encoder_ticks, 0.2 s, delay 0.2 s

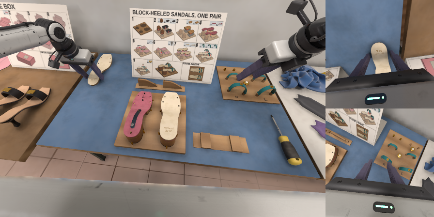R joints 53 52 -30 110 -115 100 22, 527 -298 151, 41 11 -90, 26 -97 0, 56. L joints 91 46 -104 62 93 -64 13, 637 387 25, 26 -1 -96, 7 100 1, 76. Torso joints 357. Head 3 55. Camera 142 3 465, 57 3 -82, 5 -100 0
2647,2638,1709,3295,737,3191,2303,56,3086,2570,862,2756,3110,1324,2193,76,357,2079,2672

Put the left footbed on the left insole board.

2647,2638,1709,3295,737,3191,2303,56,3086,2570,862,2756,3110,1324,2193,63,357,2079,2672
